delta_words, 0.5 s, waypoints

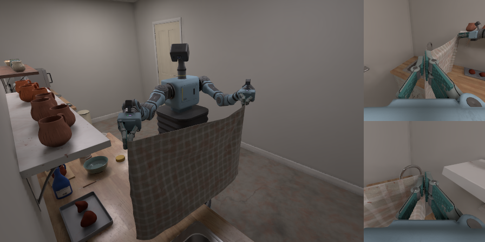R -188 297 555, 15 18 -97, -98 -9 -17, 2. L 298 292 905, -35 3 -94, -94 0 35, 2. Camera 1678, -2 39 92, 100 4 0

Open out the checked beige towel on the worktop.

R right 8 up 6 near 10 tipnear 5 cw 2 tipleft 1 close 2 L right 7 up 6 near 11 ccw 4 close 1
